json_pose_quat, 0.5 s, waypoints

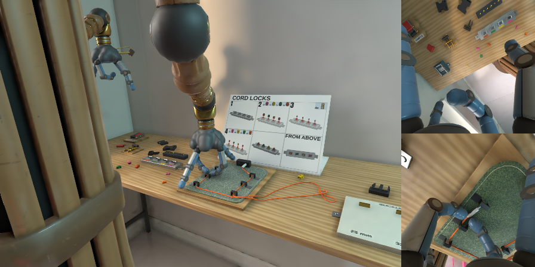R 482 -128 16, 0 0 -100, -37 -93 0, 12, tips 0 -16 163, 145 0 159, 0 16 163, -146 0 158. L 578 341 344, 0 0 -100, 0 -100 0, 195, tips 0 110 179, 144 0 159, 0 -110 179, 26 0 114. Base. Camera -325 -431 419, 89 36 -27, 36 -93 -8
{"right": {"position": [0.482, -0.128, 0.016], "rotation": [0.002, 0.982, -0.188, 0.002], "gripper": 0.012, "thumb": [0.000, -0.016, 0.163], "index": [0.145, 0.000, 0.159], "middle": [0.000, 0.016, 0.163], "ring": [-0.146, 0.000, 0.158]}, "left": {"position": [0.578, 0.341, 0.344], "rotation": [0.001, 1.000, 0.000, -0.001], "gripper": 0.195, "thumb": [0.000, 0.110, 0.179], "index": [0.144, 0.000, 0.159], "middle": [0.000, -0.110, 0.179], "ring": [0.026, 0.000, 0.114]}, "base": [0.000, 0.000, 0.000]}

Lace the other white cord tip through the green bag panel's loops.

{"right": {"position": [0.477, -0.126, 0.015], "index": [0.146, 0.000, 0.158], "middle": [0.000, 0.015, 0.163]}, "left": {"position": [0.578, 0.342, 0.343], "index": [0.146, 0.000, 0.158]}}
